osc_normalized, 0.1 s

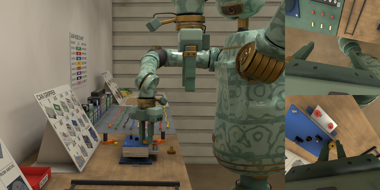R 396 44 91, 0 0 -100, -86 51 0, 22. L 275 413 325, 0 0 -100, 0 -100 0, 110. Base. Camera 324 1140 384, 8 -99 -12, -100 -8 0

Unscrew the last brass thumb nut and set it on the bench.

[0.000, 0.000, 0.000, -0.011, -0.003, 0.321, 1.00, 0.000, 0.000, 0.000, 0.000, 0.000, 0.000, -1.00, 0.000, 0.000, 0.000]
